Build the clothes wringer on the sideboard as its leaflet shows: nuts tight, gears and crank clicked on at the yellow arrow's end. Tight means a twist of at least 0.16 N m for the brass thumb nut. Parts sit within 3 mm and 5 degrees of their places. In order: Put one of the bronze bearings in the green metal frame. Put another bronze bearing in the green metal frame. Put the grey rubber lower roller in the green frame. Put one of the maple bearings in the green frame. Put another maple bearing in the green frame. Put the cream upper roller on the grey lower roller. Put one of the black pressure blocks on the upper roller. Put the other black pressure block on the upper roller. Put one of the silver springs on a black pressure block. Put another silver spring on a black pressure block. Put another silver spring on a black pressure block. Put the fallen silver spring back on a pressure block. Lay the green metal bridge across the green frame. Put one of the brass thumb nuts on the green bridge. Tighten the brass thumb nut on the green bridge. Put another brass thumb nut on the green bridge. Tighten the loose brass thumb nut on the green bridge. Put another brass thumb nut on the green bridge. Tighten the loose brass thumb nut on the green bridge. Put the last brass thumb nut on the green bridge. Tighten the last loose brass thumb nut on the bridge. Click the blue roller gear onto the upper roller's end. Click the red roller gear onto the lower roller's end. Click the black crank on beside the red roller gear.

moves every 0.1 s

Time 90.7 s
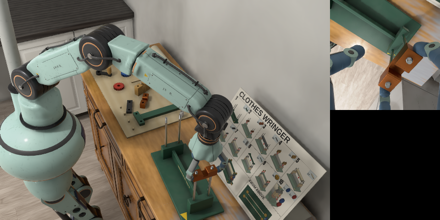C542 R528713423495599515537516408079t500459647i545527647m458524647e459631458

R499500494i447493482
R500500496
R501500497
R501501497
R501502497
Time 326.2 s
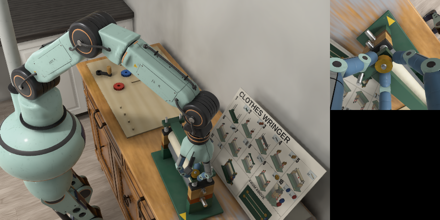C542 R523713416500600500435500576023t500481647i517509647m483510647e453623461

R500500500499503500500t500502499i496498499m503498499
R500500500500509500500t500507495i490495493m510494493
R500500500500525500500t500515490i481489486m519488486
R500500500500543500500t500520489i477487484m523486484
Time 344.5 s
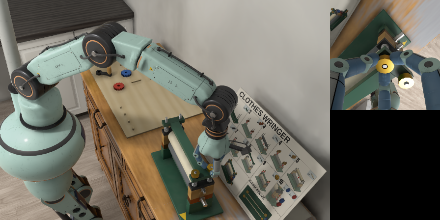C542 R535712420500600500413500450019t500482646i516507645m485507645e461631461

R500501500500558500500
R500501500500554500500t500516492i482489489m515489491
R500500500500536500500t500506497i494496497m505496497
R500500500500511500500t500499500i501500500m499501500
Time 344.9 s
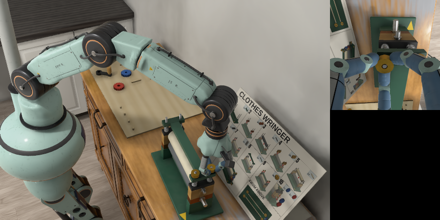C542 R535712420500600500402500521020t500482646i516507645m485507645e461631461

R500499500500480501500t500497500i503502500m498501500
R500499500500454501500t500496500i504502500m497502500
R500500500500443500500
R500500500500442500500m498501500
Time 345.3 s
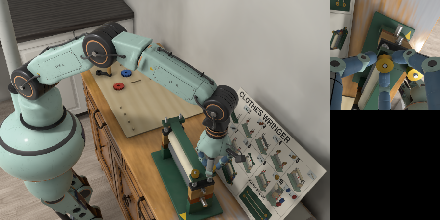C542 R535712420500600500405500467027t500477646i520509646m482509645e461631461

R500500500500441500500t500498500i501502500m498501500
R500500499500442500500i501502501m498502501
R500500499500442500500i501503501m497502502
R500500499500442500500t500499501
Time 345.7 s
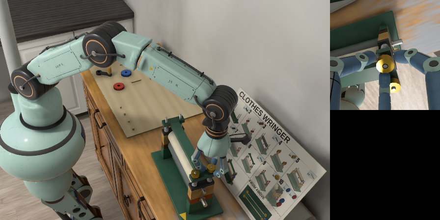C542 R535712420500600499465499406032t500476646i521511646m480511646e461631462

R500500500501441500500m498502500
R500500500501441501500m499501500
R500500500500442501500
R500500501500441500500
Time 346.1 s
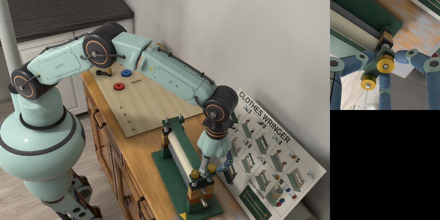C542 R535712420499600500551500414034t500475647i521512647m478512646e461631461

R500500501500441500500
R500500500500442500500
R500500500500441500500
R500500500500441500500
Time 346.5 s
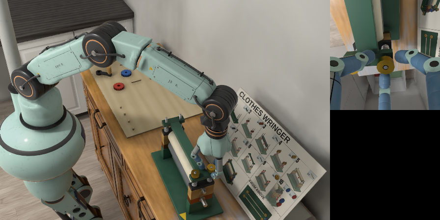C542 R535712420500600499599500485034t500475647i521512647m478512647e461631462

R500500500500442501500
R500500500500441501500
R500500500500441500500
R500500500500442500500
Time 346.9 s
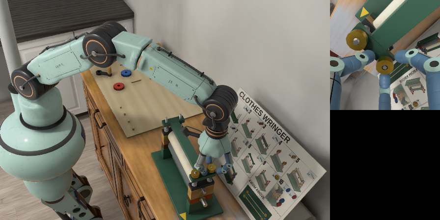C542 R535712420500600500574500568034t500475647i521512647m478512647e461631462

R500499500500442501500
R500500500500441501500
R500500500500442500500
R500500500500442500500
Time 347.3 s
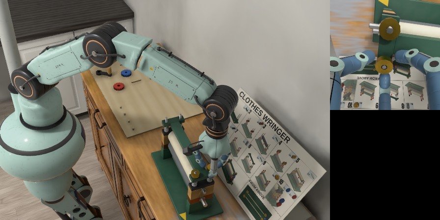C542 R535712420500600499494501600034t500475647i521512647m478512647e461631462

R500500500500442500500
R500500500500446500500t500507500i495497500m505497500
R500500500500467500500t500512500i490494500m510494500
R500500500500492500500t500509500i492496500m508496500
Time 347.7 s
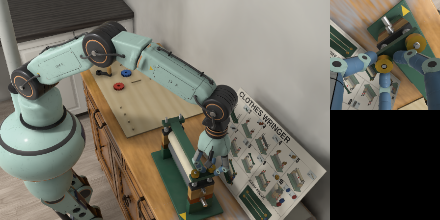C542 R535712420500600499430500572025t500480647i518510647m481510647e461631462

R500501500500503500500t500505497i493496497m507496497
R500501500500504500500t500512492i485491490m515492490
R500501500500503500500t500520488i477486483m523486483
R500500500t500518490i480488486m519488487
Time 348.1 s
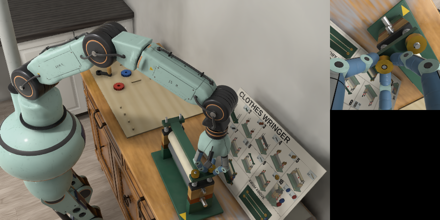C542 R535712420500600499433500574019t500482646i514509646m485509645e461631462

Rt500513493i485491490m514490491
Ri485491491
hold
Ri485490491
hold
R500498500
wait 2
R500498500500524500500m513489491
R500498500500548500500
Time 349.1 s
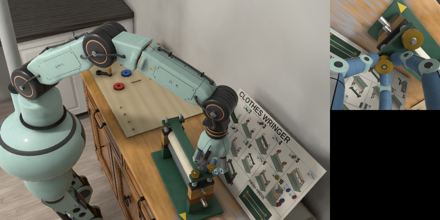C542 R535712420500600499453500588019t500482646i515508645m485509645e461631462

R500499500500556500500t500515493i484489490m514488490
R500499500500558500500t500517492i482488488m517487488
R499499499500558500500t500519490i479487485m519485486
R499498499500558500500t500520490i478486485m520485486
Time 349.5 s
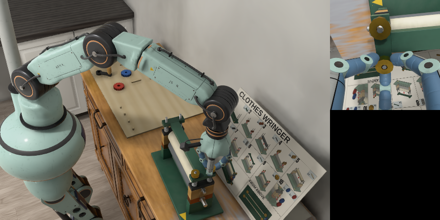C542 R535712420500600500537500593019t500482646i514509645m485509645e461631461

R499498499500557500500m520484485
R499498499500558500500t500519490
R499498499500557500500
R499498500500557500500
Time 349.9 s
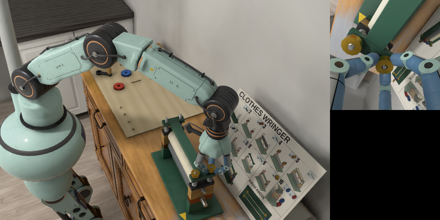C542 R535712420499600500595501532019t500482646i514509645m485509645e461632461

R498498500499558500500
R498498500499558500500
R498498500500558500500
R498498500500558499500
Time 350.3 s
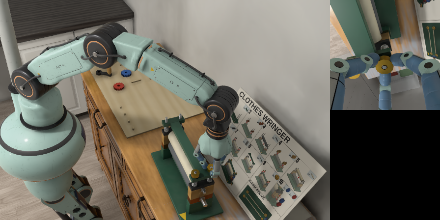C542 R536712420499600500585500448019t500482646i514509645m485509645e461631461

R498498500500558499500
R498498501500558500500
R498498501500558500500i479484485m519483485
R498498501500557500500
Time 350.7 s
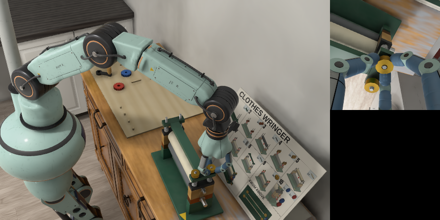C542 R535712420500600500515500401019t500482646i515509645m486509645e461631461

R498498501500557500500
R499498501500558500500
R499498501500557500500
R499498501500558500500
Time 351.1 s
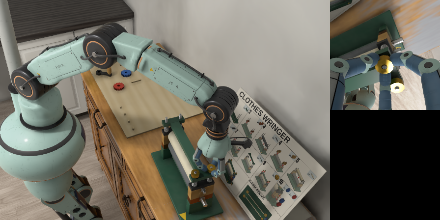C542 R535712420500600500434500425019t500482646i515508645m486509645e461631461

R499498501499558500500
R499498501499557500500
R499498501500558500500
R499498501500554500500t500515492i484488489m515488490
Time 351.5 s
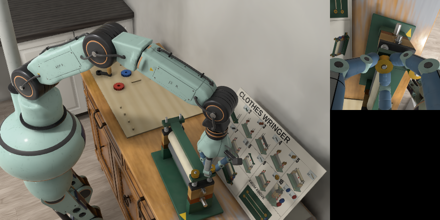C542 R535712420500600500400500501019t500482646i514508645m485508645e461631461

R500498501500536500500t500505498i494496497m505495497
R500498501500512500500t500499500i501501500m499501500
R500498500500480500500t500497500i503502500m497502500
R500499500500454500500t500496500i504502500m496502500
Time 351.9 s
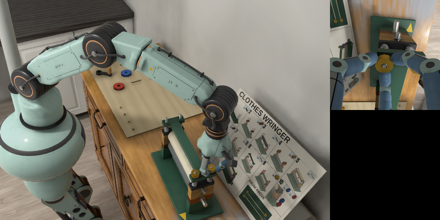C542 R535712420500600500400500499024t500479646i517510646m483510645e461631461

R500500500500443500500
R500500501500442500500i502501500
R500500500500442500500t500499500i502502500m498501500
R500501500500442500500t500498500i502502501m498501501
